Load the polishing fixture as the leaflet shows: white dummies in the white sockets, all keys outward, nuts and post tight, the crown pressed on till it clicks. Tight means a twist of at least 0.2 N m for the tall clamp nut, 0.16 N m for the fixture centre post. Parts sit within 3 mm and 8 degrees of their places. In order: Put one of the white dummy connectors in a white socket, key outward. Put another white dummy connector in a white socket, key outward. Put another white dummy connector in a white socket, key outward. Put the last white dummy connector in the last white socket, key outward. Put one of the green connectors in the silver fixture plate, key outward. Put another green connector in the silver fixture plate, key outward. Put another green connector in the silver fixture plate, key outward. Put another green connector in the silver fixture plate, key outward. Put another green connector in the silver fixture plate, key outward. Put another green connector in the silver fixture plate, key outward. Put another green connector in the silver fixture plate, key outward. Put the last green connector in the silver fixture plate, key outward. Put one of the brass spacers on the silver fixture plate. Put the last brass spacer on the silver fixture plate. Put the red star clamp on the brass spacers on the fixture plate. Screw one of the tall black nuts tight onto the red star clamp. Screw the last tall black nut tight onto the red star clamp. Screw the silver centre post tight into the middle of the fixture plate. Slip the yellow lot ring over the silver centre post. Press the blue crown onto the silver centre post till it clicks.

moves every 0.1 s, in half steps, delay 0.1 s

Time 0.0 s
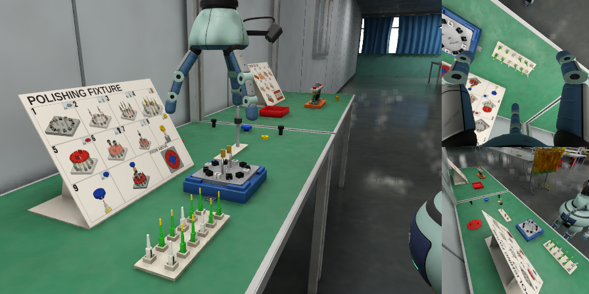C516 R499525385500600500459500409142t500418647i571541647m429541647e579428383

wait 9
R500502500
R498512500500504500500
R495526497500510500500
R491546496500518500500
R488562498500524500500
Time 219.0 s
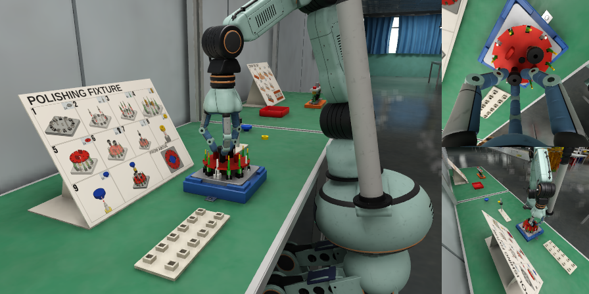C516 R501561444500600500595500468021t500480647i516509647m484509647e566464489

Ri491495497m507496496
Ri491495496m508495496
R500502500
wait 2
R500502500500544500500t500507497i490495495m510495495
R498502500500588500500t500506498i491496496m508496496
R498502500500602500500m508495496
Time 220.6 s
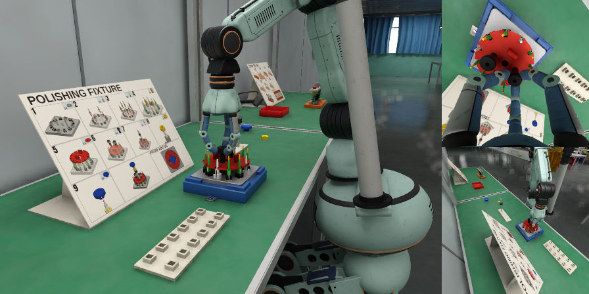C516 R501561443500600500447500415021t500481646i515509646m484509647e566464489

R502500500500602500500
R502500500500604500500
R502500500500604500500
R502500500500602500500
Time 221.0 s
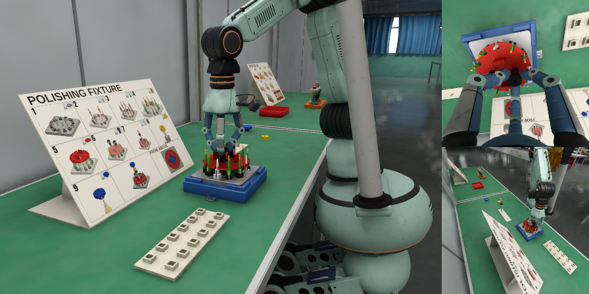C516 R501561443500600500403500477021t500482646i515510646m484510647e566464489

R502500500500604500500
R502500500500604500500
R502500500500604500500
R502500500500604500500
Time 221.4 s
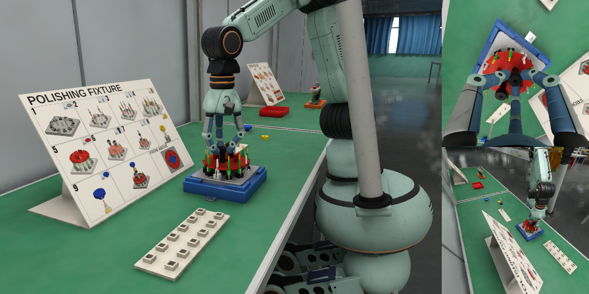C516 R501561443500600500415500552021t500482646i515510646m484510647e566464489

R502500500500604500500
R502500500500604500500
R502500500500604500500
R502500498500604500500i487495494m511493494
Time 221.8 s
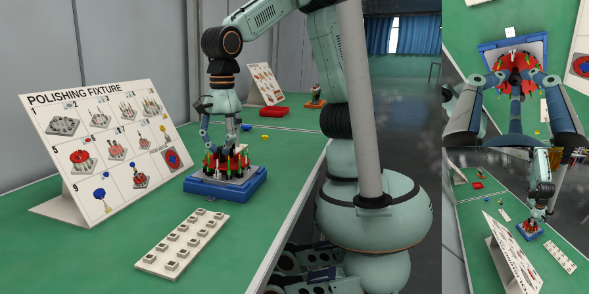C516 R500562444500600501477500597021t500482646i515509646m484510647e566464489

R502500498500604500500
R502500498500602500500
R502500498500596500500
R502500498500560500500
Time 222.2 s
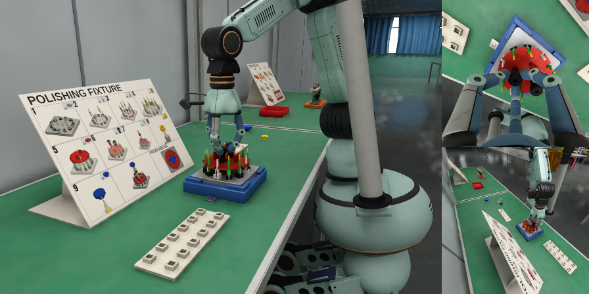C516 R500562444501600500552500585021t500482646i515509647m485510647e566464489

R502500498500520500500
hold
hold
Rt500504498i493497497m505497497
R502500498500492500500t500501500i499500500m501500500
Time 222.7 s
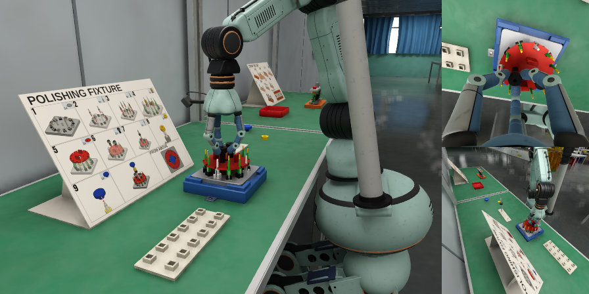C516 R500562444501600500567500575021t500481646i515509647m485509647e566464489

R500500498500454500500t500498500i502501500m498501500
R500500498500414500500t500496500i503502500m496502500
R500500500500396500500t500496500i503501500
R500500500500394500500m497502500
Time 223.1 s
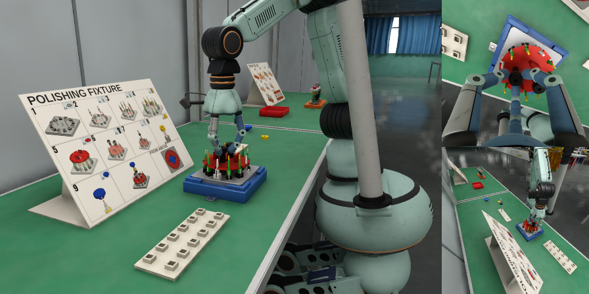C516 R501562443500600501529499596027t500478647i518512647m482511647e566464489

R500500500500394500500t500499500i502500500
R500500500500394500500m499501500
R500500500500394500500m499500500
R498500500500392498500
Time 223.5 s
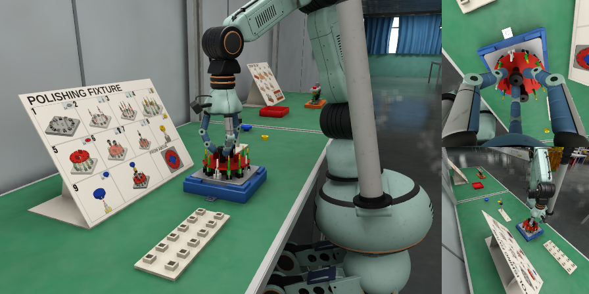C516 R501562443500600501451499587031t500477647i520512647m480512647e566464489

R498500500500394498500
R500500500500394500500
R500500500498394500500
R500500500498396500500
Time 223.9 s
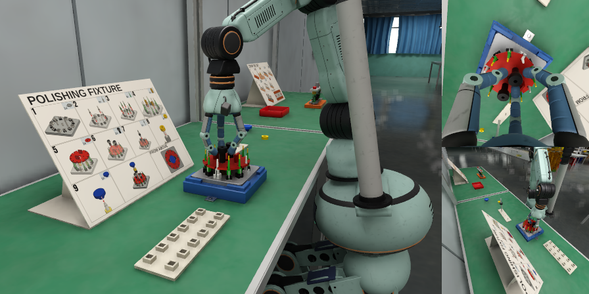C516 R501562443500600501403499525031t500477647i520512647m480512647e566464489

R500500500500394500500
R502500500502394500500
R500500500500392500500
R500500500500392498500
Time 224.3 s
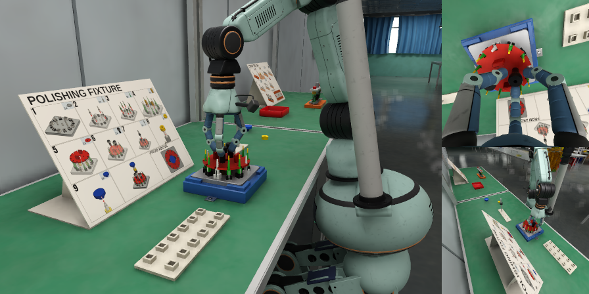C516 R501562443499600500415500447031t500477647i520512647m480512647e566464489

R500500500500396500500
R500500500500394500500
R500500500500394500500
R500500500500394500500
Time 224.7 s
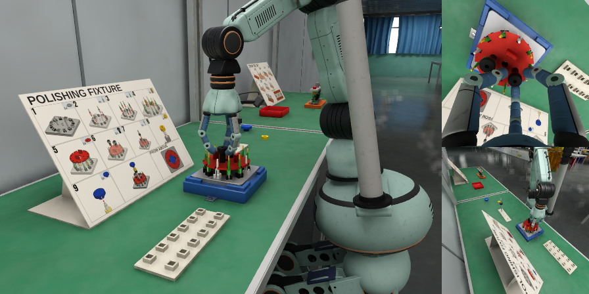C516 R501562444500600500479500402031t500477647i520512647m480512647e566464489

R500500500500394500500
R500500500500392500500
R500500500500392500500
R500500500500394500500
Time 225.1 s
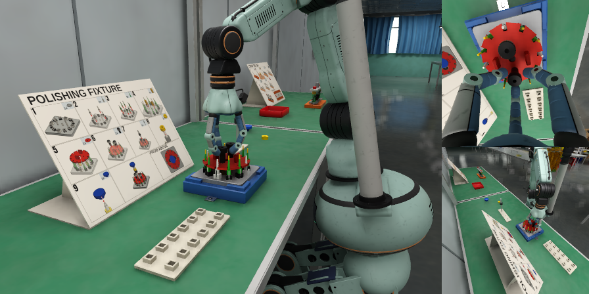C516 R501562444500600500556500417031t500477647i520512647m480512647e566464489

R500500500500394500500
R500500500500394500500t500505500i495497500m504497500
R500498500500394500500
R500498500500400500500t500505500i495497500m504497500
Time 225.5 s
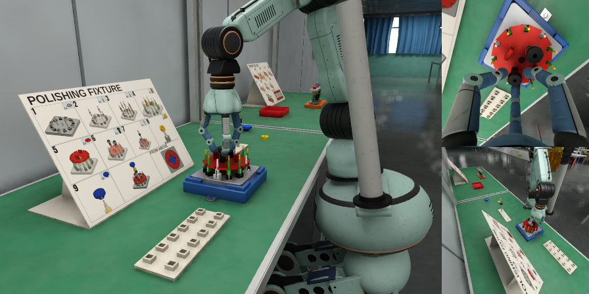C516 R501562444501600500599499484027t500479647i519511647m481511647e566464489

R502500500500438500500t500500499i494497500m505497500
Ri499499499m505498500
Rt500504499i496497498m503499499
Rt500509498i493495496m506497497
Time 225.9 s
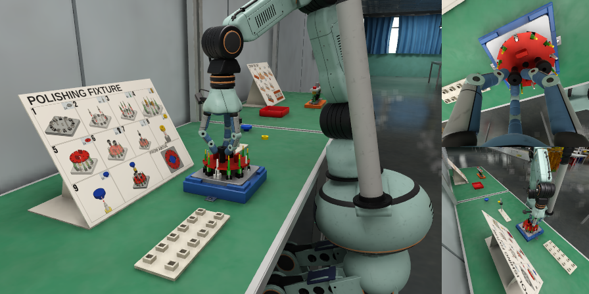C516 R501561444501600500598499521023t500479647i516510648m484508648e566464489

R498500500500508500500t500509497i491494495m507497495
R500500500500544500500i491494495m507496496
R500500500500584500500
R500500500500602500500i490494495m507495496
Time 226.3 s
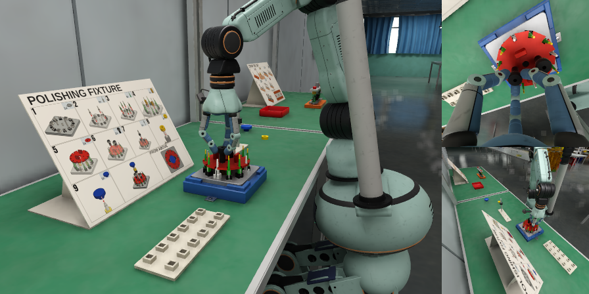C516 R501561444501600500600499498021t500481647i516509647m485509646e566464489

R502500500500606500500t500508497i489494495m508495496
R502500500500606500500t500509496i488493494m510494495
R500500500502606500500t500510496
R500500500502606500500
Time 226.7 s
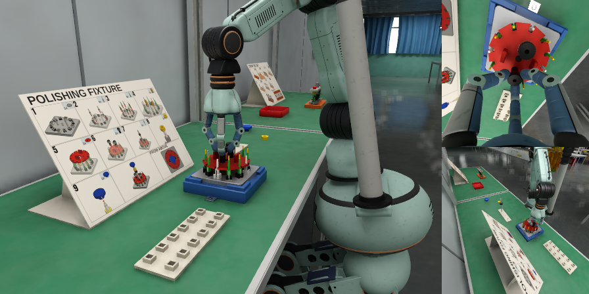C516 R501562444500600500568500427021t500481647i515509647m484508646e566464489

R502500500500608500500
R502500500498606500500
R502500500500606500500
R502500500500606500500
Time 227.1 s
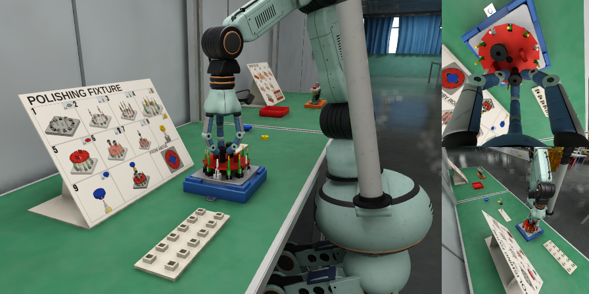C516 R501562444500600500494500400021t500481646i515509647m484509646e566464489

R502500500500608500500m511493494
R502498500500606500500
R502498500500606500500
R502498500500608500500
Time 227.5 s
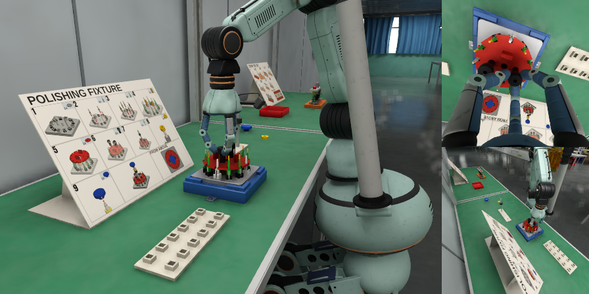C516 R501562444500600500423500436021t500482646i515510647m484509647e566464489

R502498500500606500500
R502500500500606500500
R502500500500606500500
R502498500500606500500
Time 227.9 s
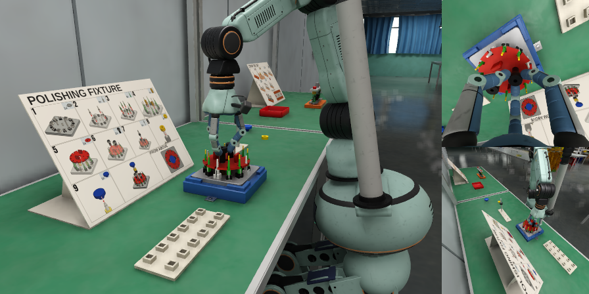C516 R501562443500600501401500510021t500482646i516510647m484509646e566464489

R502498498500608500500
R502498498500608502500
R502498500500606502500
R500498500500608500500
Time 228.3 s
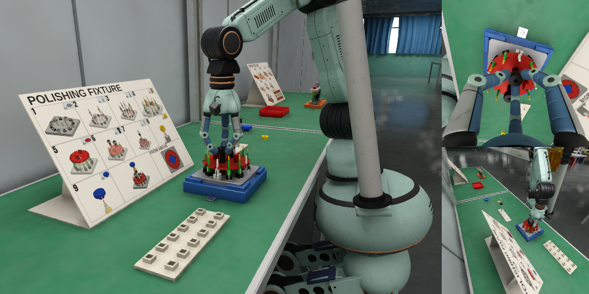C516 R501562443500600501439499579021t500482646i516510647m485509646e566464489

R500498498500606500500
R500498498500606500500
R500500500500606500500
R500500500500608500500
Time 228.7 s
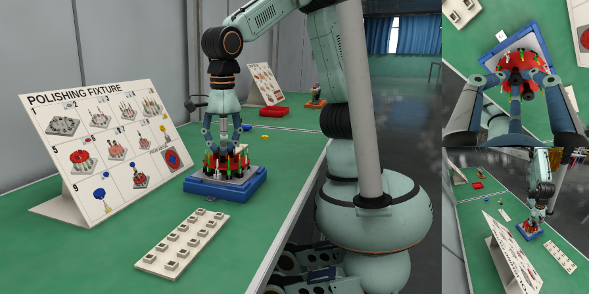C516 R500562443501600500515499599021t500482646i516510647m485509646e566464489

R500500500500600500500
R500500500500562500500
R500500500500522500500
Rt500507497i489493494m509494495
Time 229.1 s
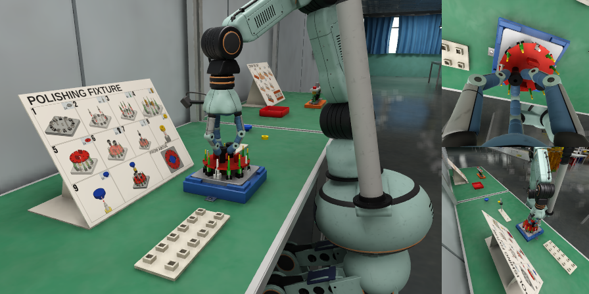C516 R500562444501600500567500575021t500482646i516510647m485509646e566464489

Rt500505498i491494496m507495496
Rt500504498i493496497m505496497
Rt500502499i498499499m502499499
R500500500500492500500t500499500i501501500m499501500
R500500498500454500500t500497500i503502500m498502500
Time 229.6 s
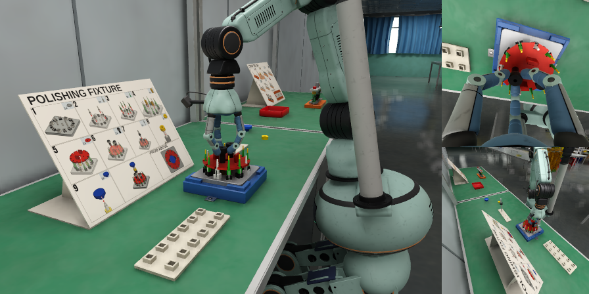C516 R500562444501600500565500576023t500481647i517510647m484509646e566464489

R500502498500416500500t500496500i504502500m496502500
R500502500500398500500m497502500
R500500500500394500500
R500500500500392500500t500499500
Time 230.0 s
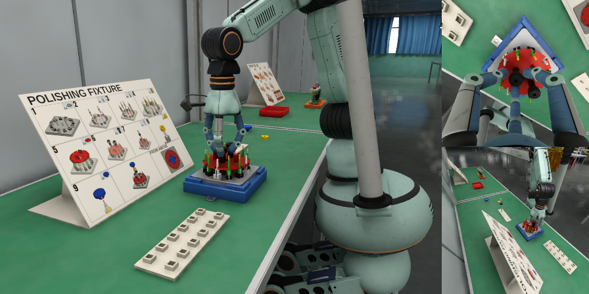C516 R501562443500600501500499600031t500477647i521512647m480511646e566464489

R500500500500394500500
R500500500500392500500i500500499m499500500
R500500500500392500500
R500500500500394500500m499501500
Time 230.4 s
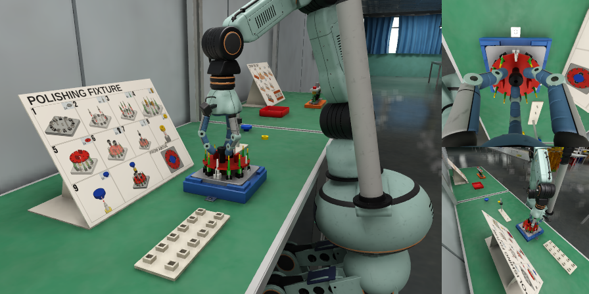C516 R501562443500600501427499569031t500476647i521512647m480511646e566464489

R500500500500394498500
R500500500500394498500
R500500500500394500500
R500500502500394500500
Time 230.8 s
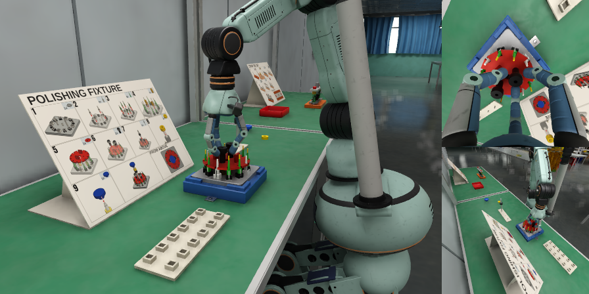C516 R501562443500600501400500495032t500476647i521512646m479512646e566464489

R500500500500396500500
R500500500500394498500
R502500500500394498500
R500500500500394500500
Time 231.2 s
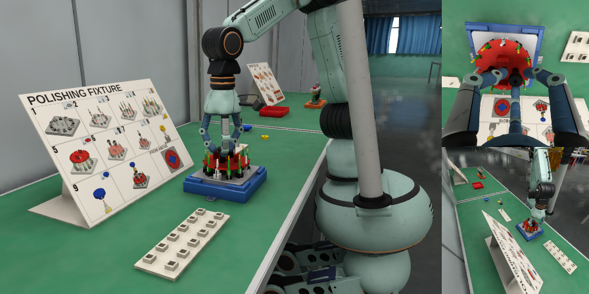C516 R501562444500600500435500424032t500476647i521512646m479512646e566464489

R500500500500394500500
R500500498500394500500
R500500498500394500500
R500498500500392500500
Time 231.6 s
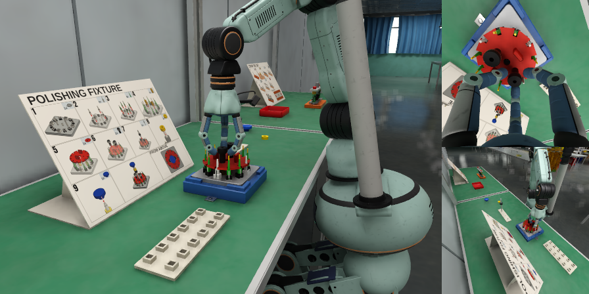C516 R501562444500600500509500400032t500476647i521512646m479512646e566464489

R500498500500392498500
R500500500500394498500
R498502500500394500500
R500500500500396500500
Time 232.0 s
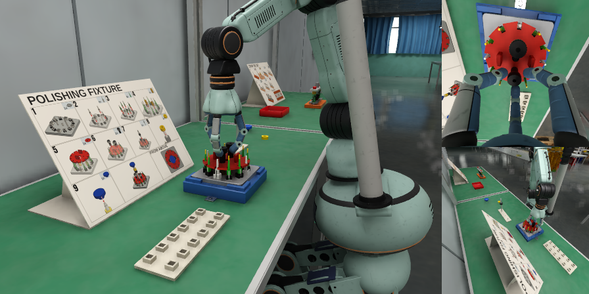C516 R501562444501600500578500438032t500476647i521512646m479512646e565464489

R500500500500394500500t500505500i496498500m504498500
R500500500500394500500
R500500500500400500500t500505500i496498500m504497500
R500500500500438500500t500500499i496497500m504497500
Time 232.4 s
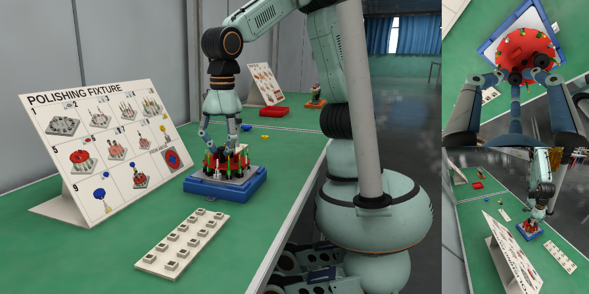C516 R500562444500600501599499512025t500480647i518511647m482510647e565464489

Rt500499500i500499500m504497500
Rm504498500
R500500500500500500500t500503499i497497498m503499498
Rt500507497i492495496m507497496
R500500500500508500500t500505498i494496497m504498497
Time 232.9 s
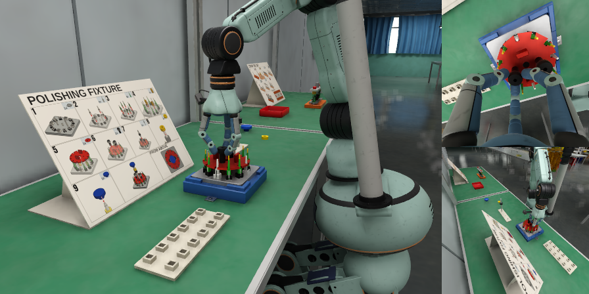C516 R501562443500600501598499521023t500480647i517510647m485509647e566464489

R500500500500544500500t500505498i493496497m506497497
R500498500500584500500t500505498i493495497m506496497
R500498500500604500500t500506498i491495497m507495497
R500498502500606502500t500507497i490495496m508495496
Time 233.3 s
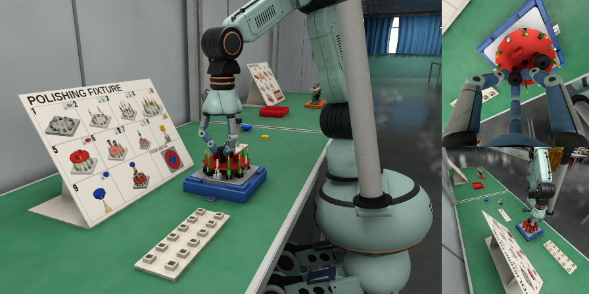C516 R501562443501600500598499478021t500480646i517509646m485509646e565464489

R500498502500606502500t500508497i489495495m509494495
R500500500500606500500t500509497m510494495
R500500500500608500500
R500500502500608500500
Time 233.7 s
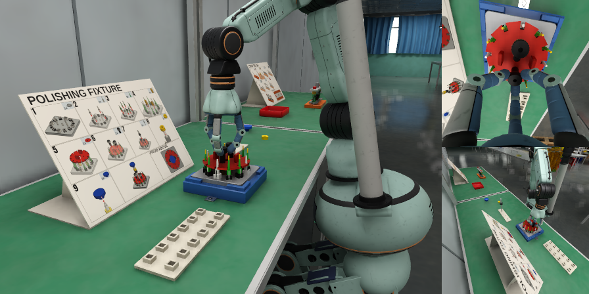C516 R501562444500600500552500414021t500481646i516510646m485508646e566464489

R502500500500606500500
R502500500500606500500
R502500500500606500500
R502498500500606500500
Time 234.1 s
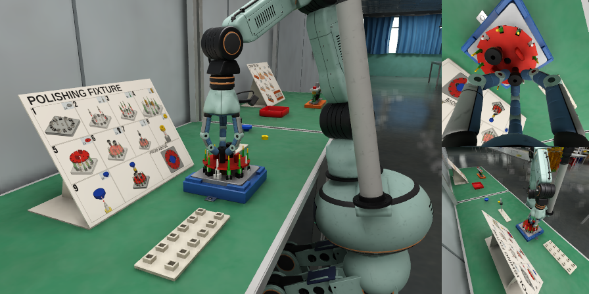C516 R501562444500600500474500403021t500481647i515510646m485509646e566464489

R502500500500606500500
R502500500500606500500
R502500500500608500500
R502500498500608500500
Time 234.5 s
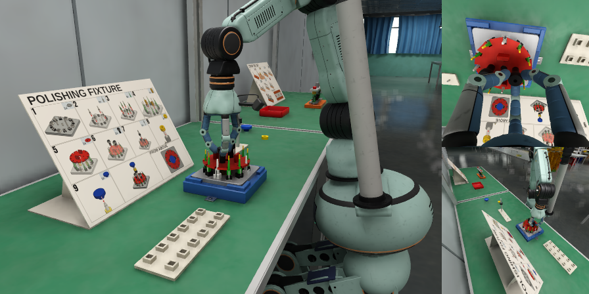C516 R501562444500600501412500452021t500482646i515511646m485509646e565464489

R502500498500606500500i489493494
R502500498500606502500
R502500498500606502500
R502498498500606500500
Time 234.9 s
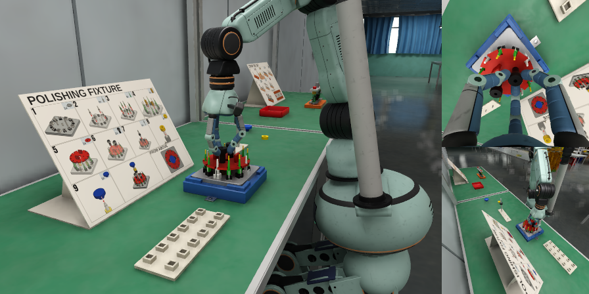C516 R501562444500600501405499531021t500482646i515511646m485509646e566464489

R500498498500606500500
R500500498500606500500
R500500500500606502500
R500498500500606502500
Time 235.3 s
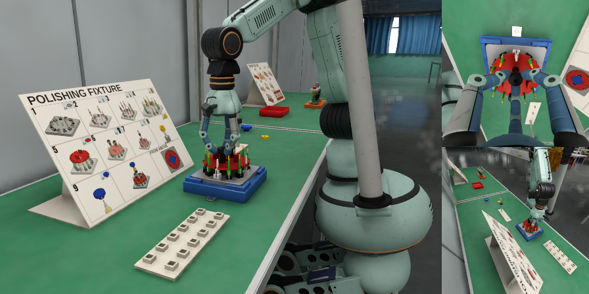C516 R501562443500600501456499590020t500482646i516511646m485509646e566464489

R500498498500606500500
R500500500500608500500
R500498500500606502500
R500498500500598502500
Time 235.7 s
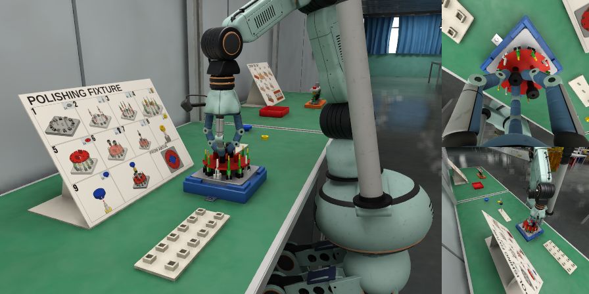C516 R501562444501600501535499594020t500482647i516510646m485509646e566464489

R500500500500562500500
hold
R500498500t500506497i490494496m508494496
Rt500505497i492496496m506495496
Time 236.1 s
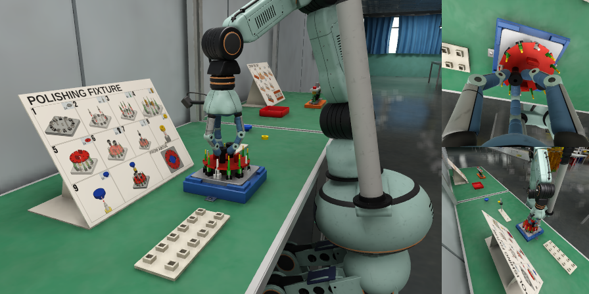C516 R501562444500600500567500574021t500481647i516510647m485509646e566464489

R500498500500500500500
hold
R500500500t500503499i496498498m503498498
Rt500500501i500500501m500500501
R500500500500476500500t500498500i502501500m498501500
R500500500500432500500t500496500i504502500m497502500
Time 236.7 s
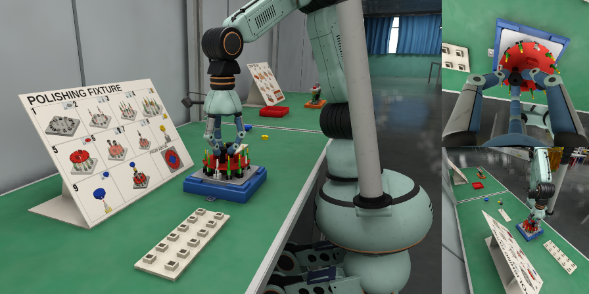C516 R501562444500600500561500579024t500480647i517511647m484509647e566464489

R500500500500404500500m497502500
R500500500500396500500
R500500500500394500500m497501500
R500500500500394500500i501500500m498501500
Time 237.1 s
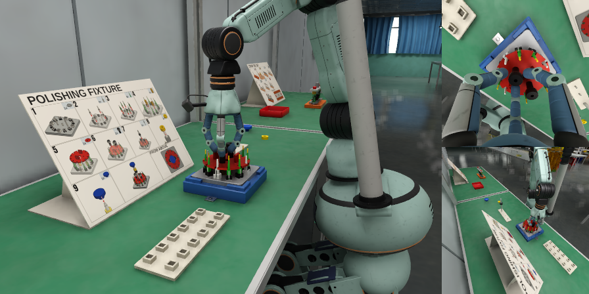C516 R501562443500600501490499599030t500477647i520513647m481511647e566464489

R500500500500394500500
R500500500500394498500t500499500
R500500500500392498500
R500500500500392500500
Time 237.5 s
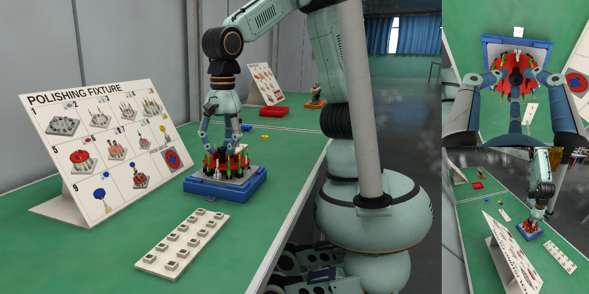C516 R501562443500600501421500561032t500476647i521513647m480512646e566464489

R500500500500394500500
R500500498500394500500
R500500498500394500500
R500500500500394498500
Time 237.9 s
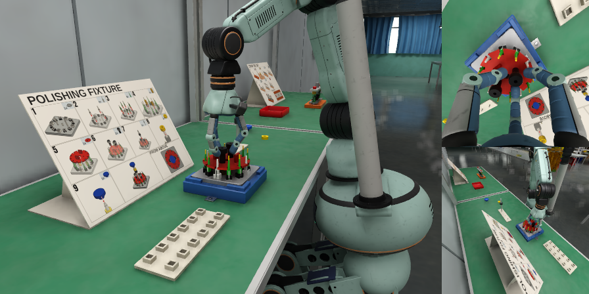C516 R501562443499600501401499485032t500476647i521513647m480512646e566464489

R500500500500394498500
R500500500500394500500
R500500500500396500500
R500502500500394500500
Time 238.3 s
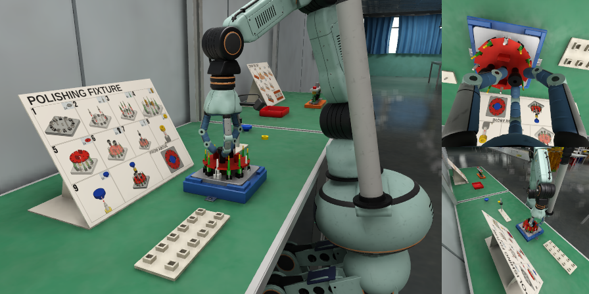C516 R501562443500600500442500418032t500476647i521513647m480512646e566464489

R500502500500392498500
R500500500500394498500
R500498500500394500500
R500498500500394500500
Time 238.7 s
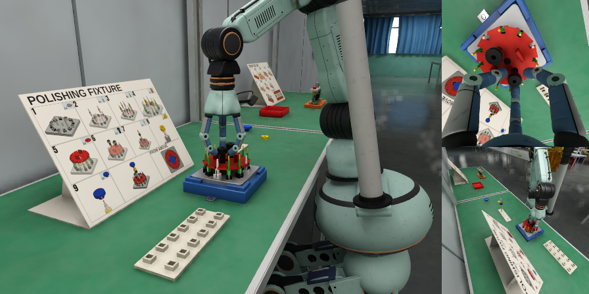C516 R501562444500600500519500402032t500476647i521513647m480512646e566464489

R500500500500394500500
R500502500500394500500
R500500502500394500500
R500500500500394500500
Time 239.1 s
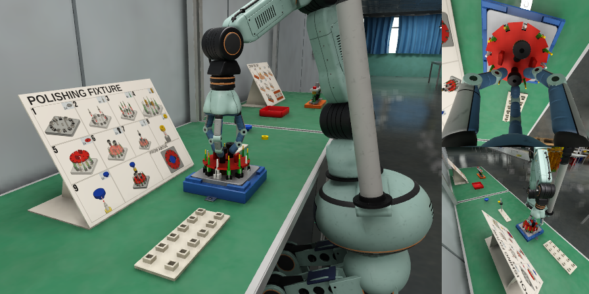C516 R501562444500600500584500446032t500476647i521513647m480512646e566464489

R500500500500394500500t500505500i496497500m504498500
R500500500500394500500
R500500500500418500500t500505500i496497500m504498500
R500500500500460500500t500501500i495497500m504497500
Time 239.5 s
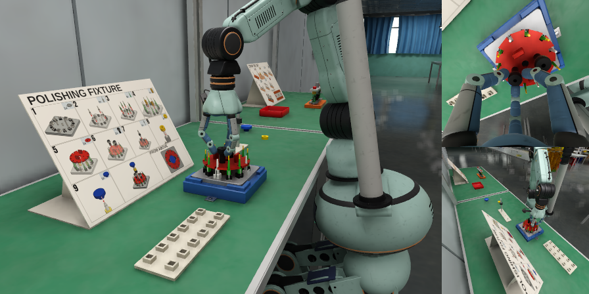C516 R501562444500600500599500517024t500480647i518510647m483510647e566464489

Rt500499500i499500500m504497500
Rm502499500
Rt500505498i495497497m504498498
R500500500500524500500t500507497i492495496m506497496
R500500500500566500500t500506498i494496497m505497497
